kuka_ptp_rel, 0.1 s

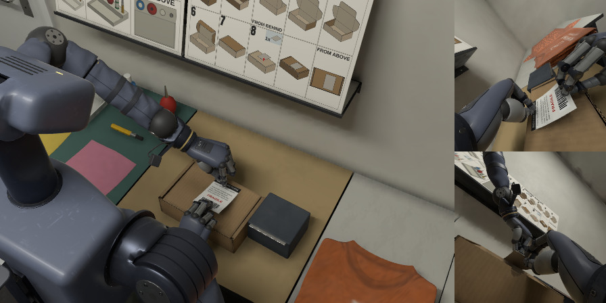R joints -12 25 -58 106 66 65 -67, 382 -68 100, 95 3 -32, 32 1 95, 0, tips 16 43 124, 24 55 124, 6 55 123, -11 43 56, -22 42 51. L joints 91 20 -130 96 56 7 29, 475 -66 98, 5 -34 -94, -16 93 -34, 0, tips 7 -45 123, 18 -47 124, 6 -43 74, -10 -41 66, -21 -39 59. Torso joints 748. Base. Camera -189 -482 1135, 56 34 -76, 50 -87 -2

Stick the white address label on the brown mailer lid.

L: PTP_REL {A1 -0.50, A2 -0.03, A3 0.18, A4 -0.26, A5 -0.12, A6 -0.06, A7 -0.23}
